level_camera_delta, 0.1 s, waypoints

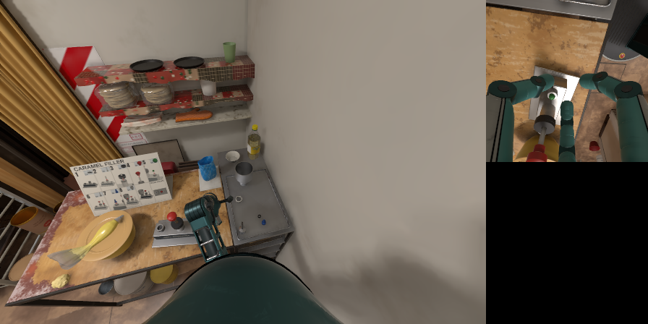R -144 710 301, -6 100 1, -17 0 -99, 38, tips 0 -28 152, 24 14 152, -23 13 152. Base. Head 0 48. Camera 1733, 0 74 67, 100 0 0

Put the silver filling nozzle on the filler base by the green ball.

R570490500499535496499t500500500i500500500m500500500 B500500499
